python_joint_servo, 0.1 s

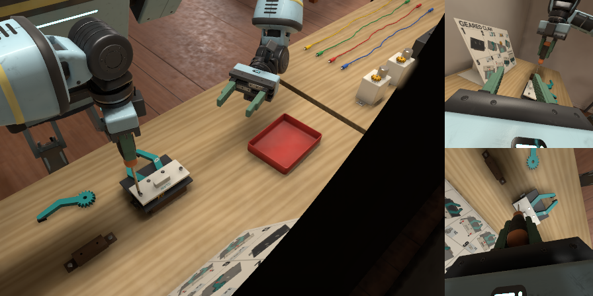R joints 128 13 -94 109 -79 86 -162, 387 9 212, 0 0 -100, -98 22 0, 29. L joints -15 114 -10 123 -126 -56 12, 396 261 197, 42 -91 0, -91 -42 -1, 60. Torso joints 417. Base. Camera 838 -115 688, -53 42 -74, 60 80 2
right.servo_j([2.233, 0.228, -1.633, 1.902, -1.378, 1.493, -2.835])
right.gripper.move(0.029)
left.servo_j([-0.256, 1.994, -0.180, 2.141, -2.207, -0.975, 0.215])
left.gripper.move(0.060)
torso.move(0.417)
base.move(0.000, 0.000, 0.000)

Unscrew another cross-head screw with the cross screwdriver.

right.servo_j([2.244, 0.227, -1.646, 1.901, -1.369, 1.481, -2.516])
right.gripper.move(0.000)
left.servo_j([-0.258, 1.993, -0.180, 2.141, -2.207, -0.975, 0.215])
